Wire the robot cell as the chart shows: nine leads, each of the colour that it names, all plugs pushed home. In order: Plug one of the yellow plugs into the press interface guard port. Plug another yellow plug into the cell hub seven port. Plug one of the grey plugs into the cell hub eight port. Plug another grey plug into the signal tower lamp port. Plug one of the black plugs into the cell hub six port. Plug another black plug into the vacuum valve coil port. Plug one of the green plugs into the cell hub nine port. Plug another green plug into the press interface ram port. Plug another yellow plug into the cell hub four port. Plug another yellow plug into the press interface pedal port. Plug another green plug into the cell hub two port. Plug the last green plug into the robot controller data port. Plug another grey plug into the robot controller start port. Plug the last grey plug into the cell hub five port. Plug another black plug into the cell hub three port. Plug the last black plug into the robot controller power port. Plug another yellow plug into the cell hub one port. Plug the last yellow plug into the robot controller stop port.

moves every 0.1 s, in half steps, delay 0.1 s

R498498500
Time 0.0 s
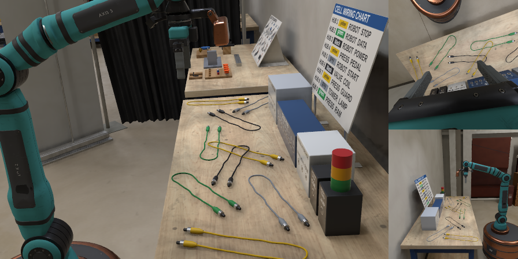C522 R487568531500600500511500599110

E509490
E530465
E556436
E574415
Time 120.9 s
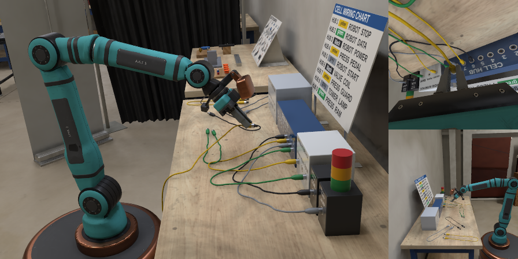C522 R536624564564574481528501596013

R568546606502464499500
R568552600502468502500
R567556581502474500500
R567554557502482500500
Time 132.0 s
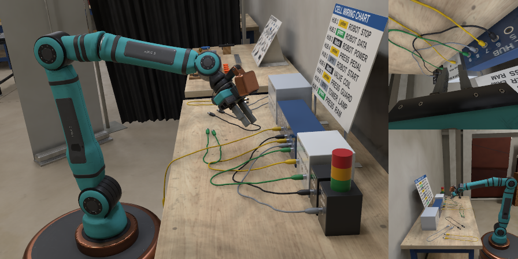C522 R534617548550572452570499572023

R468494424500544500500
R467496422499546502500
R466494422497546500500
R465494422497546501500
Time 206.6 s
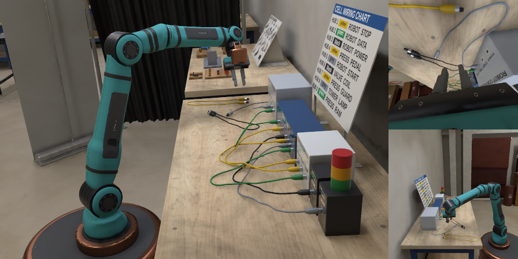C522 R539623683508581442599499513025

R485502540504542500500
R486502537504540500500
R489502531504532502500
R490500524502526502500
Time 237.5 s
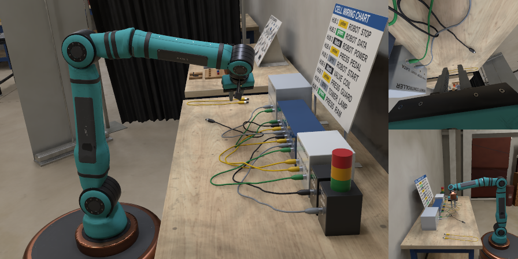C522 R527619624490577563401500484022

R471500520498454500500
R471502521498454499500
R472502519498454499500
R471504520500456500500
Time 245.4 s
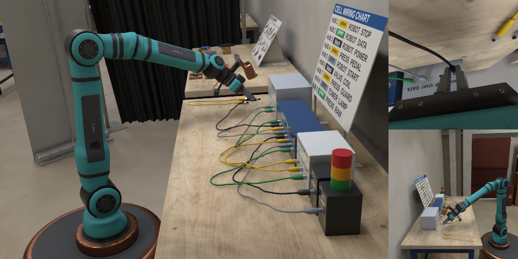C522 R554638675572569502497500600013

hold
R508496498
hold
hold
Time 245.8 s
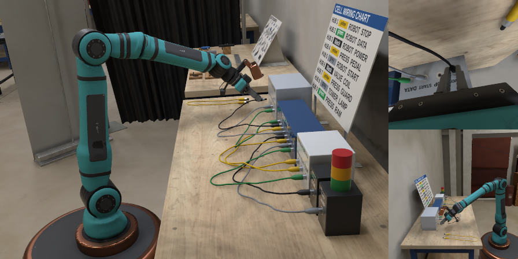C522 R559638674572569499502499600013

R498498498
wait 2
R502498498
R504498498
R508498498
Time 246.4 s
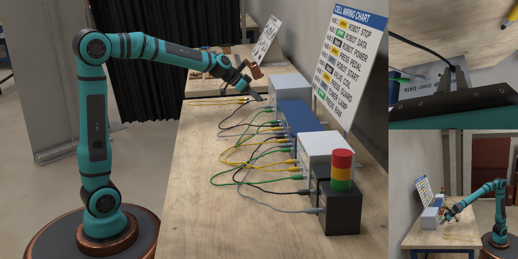C522 R559638674572569499502499600013

R508498498
R510498498
R510498498
R510498498
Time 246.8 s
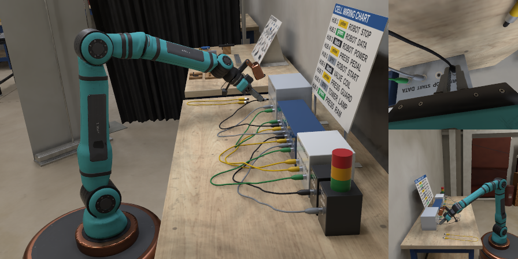C522 R561639674572569499502499600013

R510498498
R510498498
R512498498500500498500
R514498500
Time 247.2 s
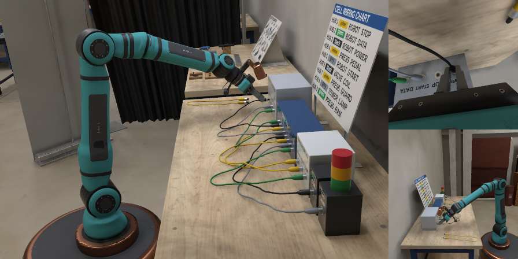C522 R563639674572569499502499600013

R514500500
R516500500
R518500500500500496500
R514500500
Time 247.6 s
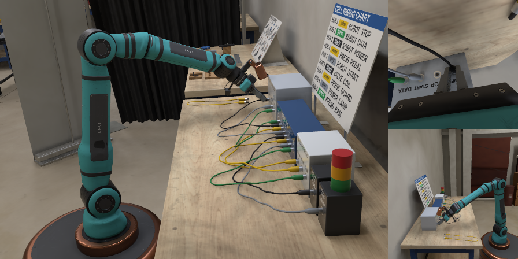C522 R565639674572569499502500600013

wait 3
R506500500
R502498500500498498500
R498498500
R494496500500498500500
hold
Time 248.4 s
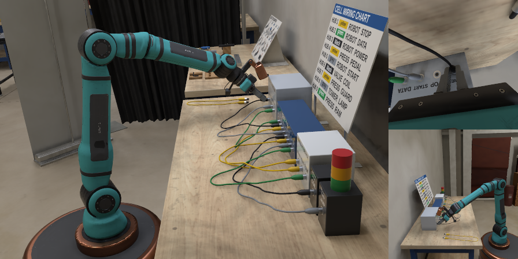C522 R565639674572569499502500600013

R494496498
hold
hold
R494496498500500500515
hold
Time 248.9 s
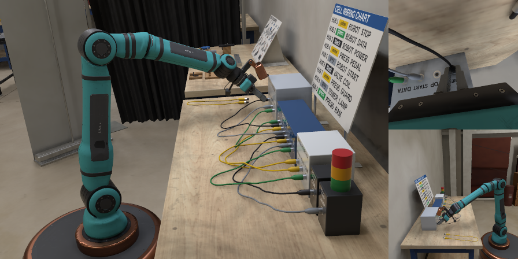C522 R565639674573569499502500600013

hold
hold
R494490498
R486476500
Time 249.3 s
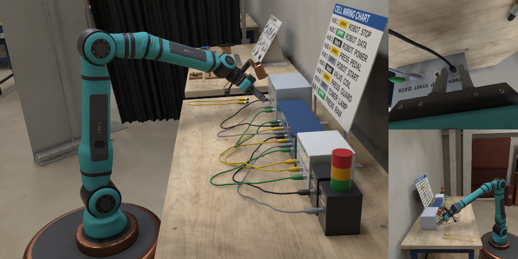C522 R564639674572569499502500600028

R470460509
R450450523502504500500
R439456541502506502500
R435474560500508502500
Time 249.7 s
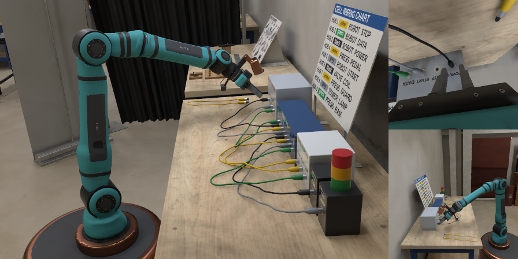C522 R559633676572569498503500600028

R438490572500510502500
R440500579500510502500
R437502580500510502500
R434502581500510502500
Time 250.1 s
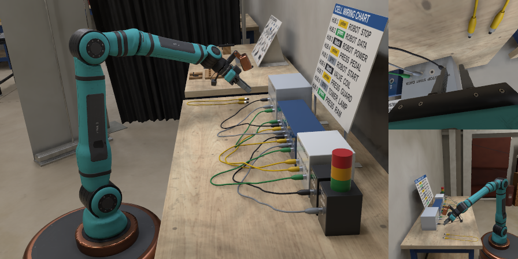C522 R549631689571570494508500600028

R439510574502510502500
R452526561502508502500
R469538540502506502500
R485540520
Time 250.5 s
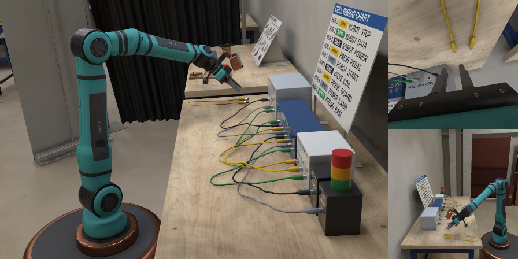C522 R539634701570570491514499599028

R495530507
R498516500
hold
hold
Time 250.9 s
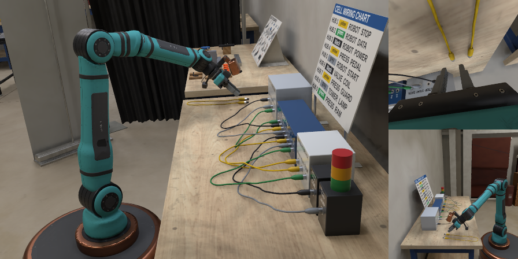C522 R538639702570571490515499599028

hold
R504506497500500502500
R512518496
R519534495498500502500
R521546495498502502500
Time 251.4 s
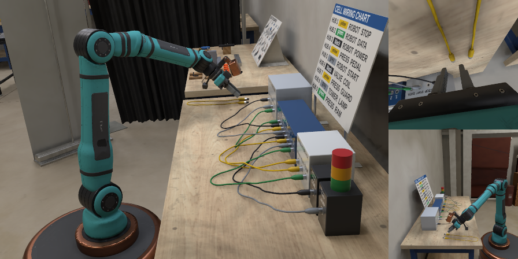C522 R539641702569571490515499599028

R518544495
R510534497
R504516497
hold
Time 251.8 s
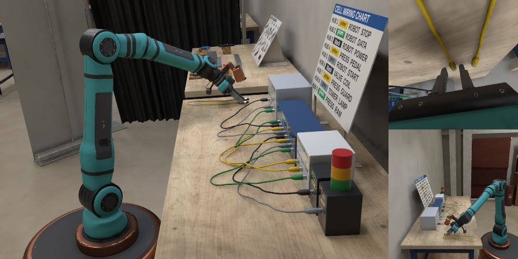C522 R542648702569572489515500599028

hold
R498498498
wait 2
R498496498500500500472
hold
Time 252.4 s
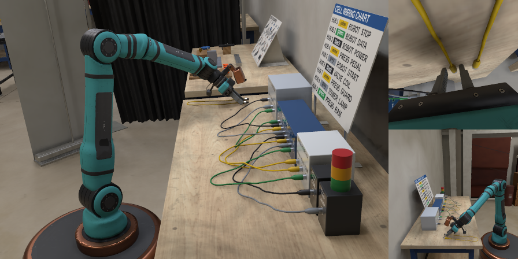C522 R543649702569572489515500599028

hold
hold
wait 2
R502482498
R505466493
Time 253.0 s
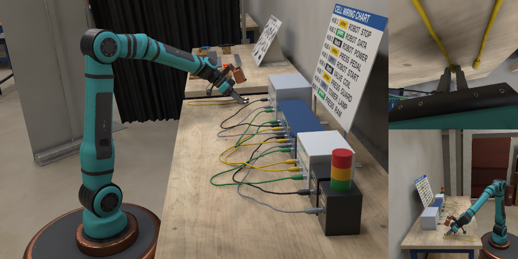C522 R543649702569572489515500599013

R500450476500506500500
R491446455500514500500
R479454435500522500500
R471462422500526500500
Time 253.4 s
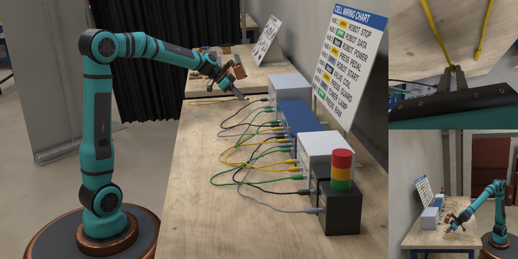C522 R543644700568572488517500599013

R467472415500528500500
R466472410500528500500
R466472408500530500500
R464472409500528500500
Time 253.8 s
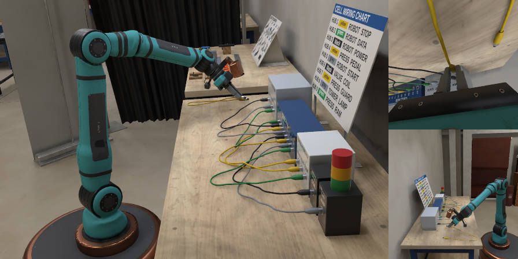C522 R539639687566572479531500595013

R466474410500524500500
R471476410500520500500
R479478408
R485482406
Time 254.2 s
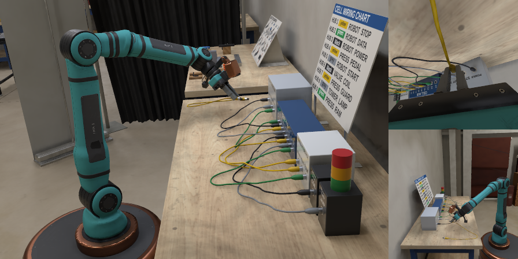C522 R533634670562572469546499589013

R487484405498498501500
R487484407499492498500
R488484408499490498500
R488484409499490498500
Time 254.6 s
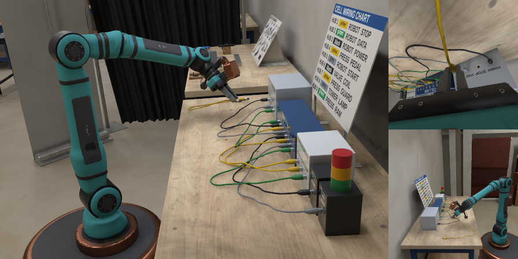C522 R531632657561572468547500588013

R488484410500490500500
R490484411500490500500
R493484410500490500500
R500486408500488500500
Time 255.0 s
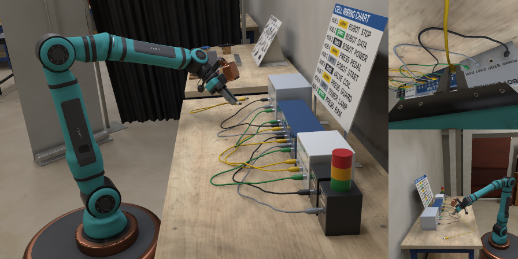C522 R529629640563572472541499591013

R514488411500484500500
R531492418499478498500
R553494437499474498500
R569498455499470498500
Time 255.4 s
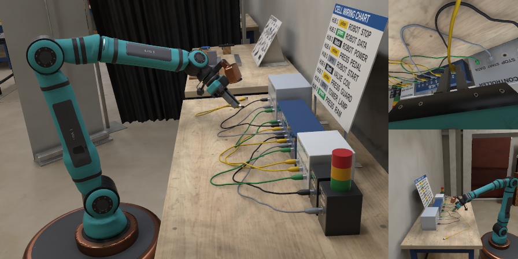C522 R531628625565573478533499594013

R579502465499468498500
R585506468500468498500
R582516471500470498500
R575528474500474498500
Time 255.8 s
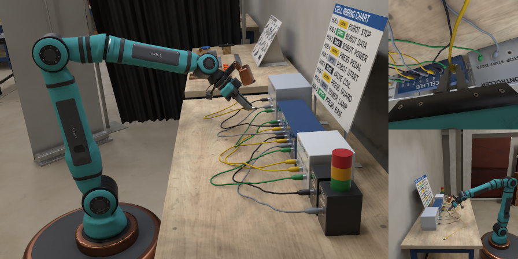C522 R542628619568572488518500598013

R560542483500480498500
R546548493
R532542499500494500500
R524530501
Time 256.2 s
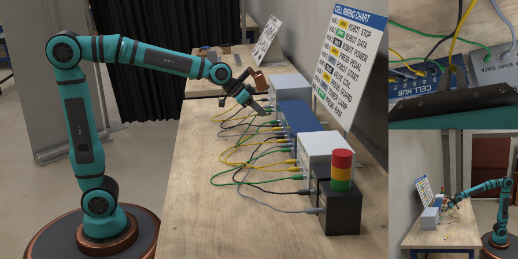C522 R555634615569572498503500600013

R516512500
R508504500
hold
hold
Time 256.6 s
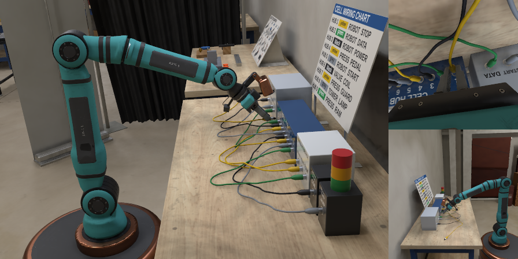C522 R559639615569572499502500600013

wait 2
R500496500
R504494500
R508494500
R512496500
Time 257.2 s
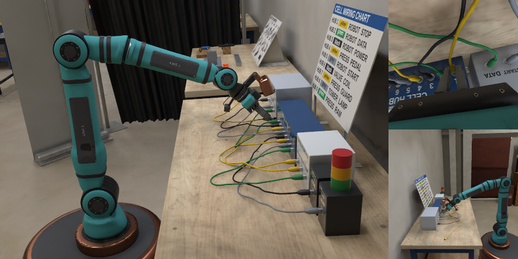C522 R559639615569572499502500600013

R512496500
R512496500
R510496500
R512496502
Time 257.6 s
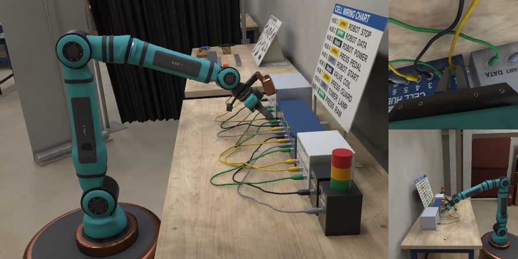C522 R562639615569573499502500600012

R512498502500500498500
R512498502500498496500
R514500502
R514500502
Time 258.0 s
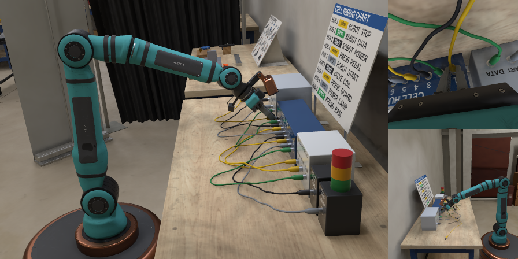C522 R563639615569572499502500600013

R514500502502500496500
hold
hold
hold
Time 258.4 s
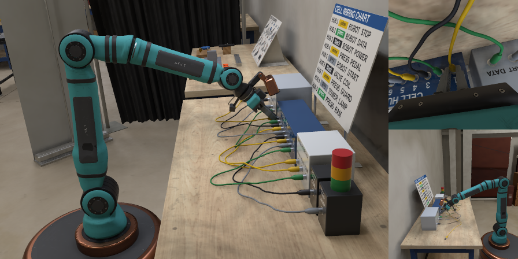C522 R565639615570571499502499600013

R502498502500498500500
R498498502
R494498500
R490496500
R490496500500500502500
hold
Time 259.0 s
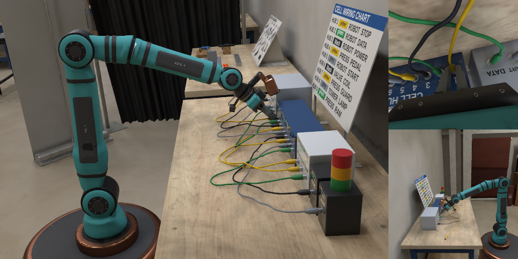C522 R565639615570571499501500600013

hold
hold
R492496500500500502514
R492496500500500502509
hold
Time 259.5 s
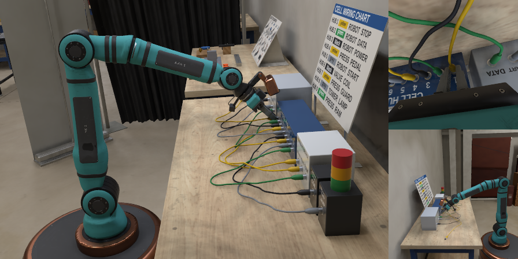C522 R564639615570572499502500600019

hold
R498496500
R488482500
R474462503
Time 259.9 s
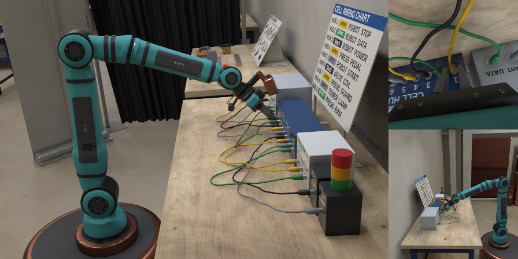C522 R563638615569572499502500600022

R454442519500498498500
R439430539500496498500
R431434567500494500500
R431446587500494502500
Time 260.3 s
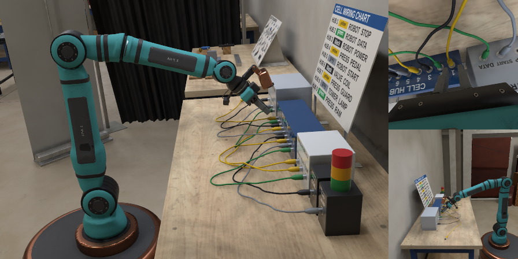C522 R558631617569572500501500600022

R432462600500492502500
R431472606502492500500
R432482609502490500500
R437488612502490500500
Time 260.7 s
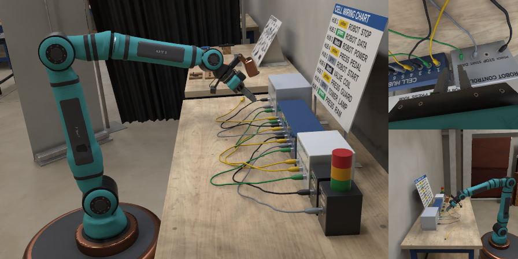C522 R546623633569572502497500600022

R443500616500488500500
R446508617500488500500
R444508616500488500500
R444504614502488502500
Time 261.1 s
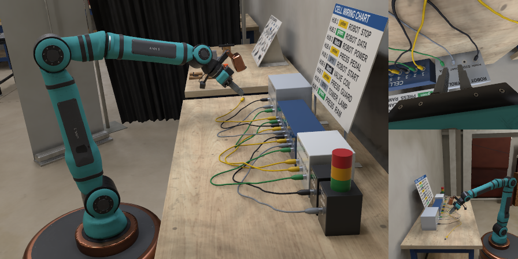C522 R537623652569572506491500600022

R444504613502488502500
R446504613502486500500
R449504606502488500500
R453502596502490500500
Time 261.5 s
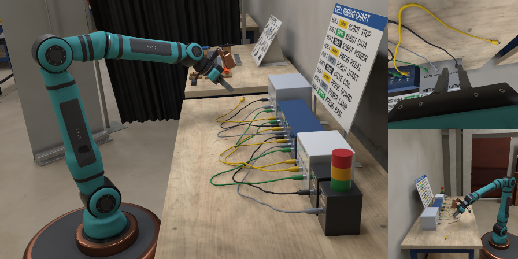C522 R527624671568572511485500599022

R461502576502492500500
R471502558
R481502533500496500500
hold
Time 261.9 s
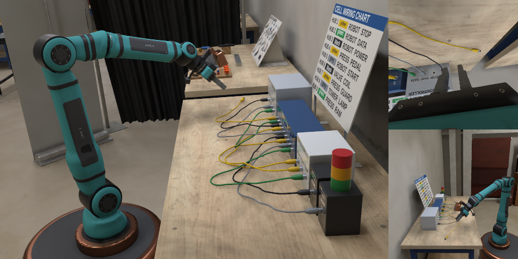C522 R521625685568572514480500598022

hold
R498498500502498500500
hold
hold
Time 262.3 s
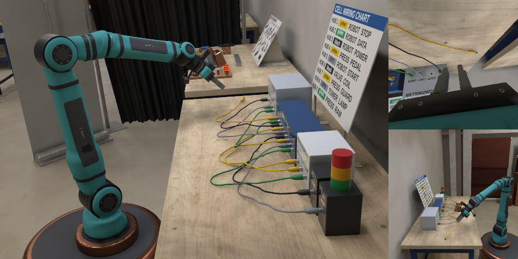C522 R520625687567572515479500598022

R498498498500500500500
hold
hold
R505502505500494500506
R513508515500484500500
